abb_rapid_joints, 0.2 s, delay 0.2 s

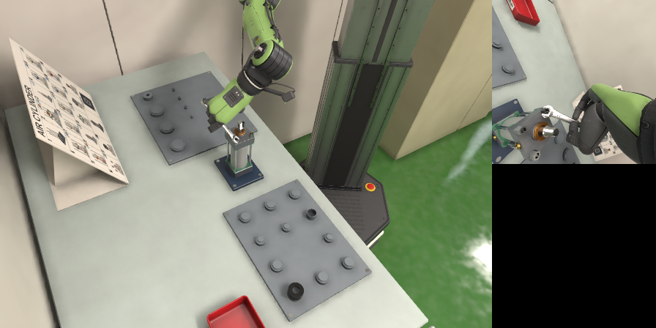R joints -8 42 107 -92 40, 360 -475 184, -36 -30 -88, 74 -67 -8, 0, tips 18 36 107, 19 54 107, 7 45 65, -10 42 58. Torso joints 941. Base. Camera 1066 -390 881, -64 -1 -77, -6 100 3
MoveAbsJ [-8.2,41.5,107.3,-92.1,40.2], vmax, fine, tool0;
g_MoveTo 0.0;
Set_thumb [18.0,35.7,106.6];
Set_index [19.1,54.4,107.4];
Set_middle [6.7,44.7,64.5];
Set_ring [-9.8,42.0,57.6];
Set_torso [940.8];
Set_base [0.0,0.0,0.0];

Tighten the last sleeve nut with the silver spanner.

MoveAbsJ [-5.1,39.7,105.3,-100.1,47.6], vmax, fine, tool0;
Set_thumb [18.4,39.9,104.4];
Set_index [18.9,52.1,106.1];
Set_middle [6.7,44.8,64.5];
Set_ring [-9.7,41.2,58.2];
